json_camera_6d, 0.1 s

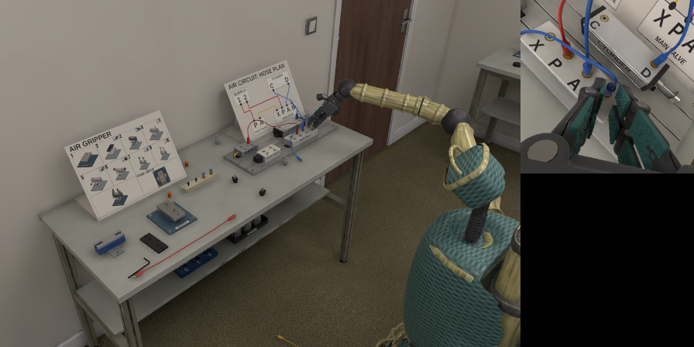R 256 -246 2318, -57 57 59, 26 -55 79, 17. Base. Camera 2029, 0 -82 -57
{"arm": {"position": [0.256, -0.246, 2.318], "rotation": [-0.777, -0.607, -0.164, 0.263, -0.551, 0.792], "gripper": 0.017}, "base": [0.000, 0.000, 0.000]}

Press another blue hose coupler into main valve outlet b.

{"arm": {"position": [0.256, -0.247, 2.317], "rotation": [-0.778, -0.607, -0.164, 0.262, -0.550, 0.793], "gripper": 0.017}, "base": [0.000, 0.000, 0.000]}
